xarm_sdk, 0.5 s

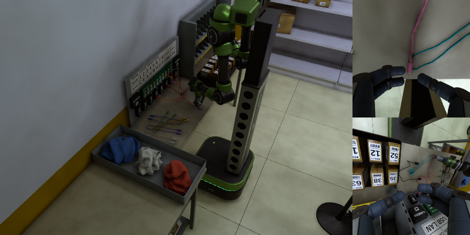R 300 -321 313, 10 46 -88, -24 87 43, 22, tips 0 -20 129, 12 19 131, -12 19 131. L 245 43 45, -11 5 -99, -14 -99 -3, 22, tips 0 20 129, 12 -19 130, -12 -19 131. Base. Camera -429 1687 1490, 35 -66 -67, -88 -48 1
right.set_servo_cartesian([300.4, -321.4, 313.5, 154.0, 11.7, -170.1])
right.set_gripper_position(151)
right.move_thumb(0.0, -20.2, 129.4)
right.move_index(11.5, 19.4, 130.9)
right.move_middle(-11.5, 19.2, 130.5)
left.set_servo_cartesian([245.4, 42.5, 45.4, -178.1, 6.5, -7.6])
left.set_gripper_position(148)
left.move_thumb(0.0, 20.1, 129.3)
left.move_index(11.5, -18.7, 130.3)
left.move_middle(-11.5, -19.1, 130.6)
base.move(0.0, 0.0, 0.0)

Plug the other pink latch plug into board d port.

right.set_servo_cartesian([299.9, -321.3, 313.6, 154.0, 11.7, -170.1])
right.set_gripper_position(155)
right.move_index(11.5, 19.4, 130.8)
right.move_middle(-11.5, 19.3, 130.4)
left.set_servo_cartesian([245.8, 43.9, 40.0, -177.9, 6.9, -7.0])
left.set_gripper_position(150)
left.move_thumb(0.0, 20.0, 129.6)
left.move_index(11.5, -19.0, 130.4)
left.move_middle(-11.5, -19.3, 131.1)
base.move(0.2, 0.0, 0.0)
